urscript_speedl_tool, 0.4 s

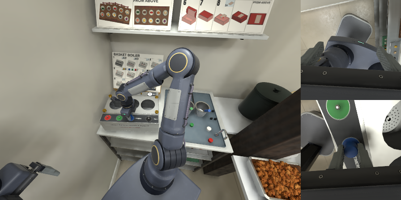R -132 603 394, 0 100 0, 23 0 97, 27. L -311 386 -3, 0 100 0, 40 0 92, 110. Base. Head -47 48. Camera 767, 0 74 67, 100 0 0

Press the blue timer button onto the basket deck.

speedl(in_tool([-0.002, 0.002, 0.021, 0.00, 0.00, 0.00]), a=5) # right
rq_move(252) # right
speedl(in_tool([0.000, 0.000, 0.000, 0.00, 0.00, 0.00]), a=5) # left
rq_move(0) # left
set_base([0.000, 0.000, 0.000])
set_head([0.00, 0.00])
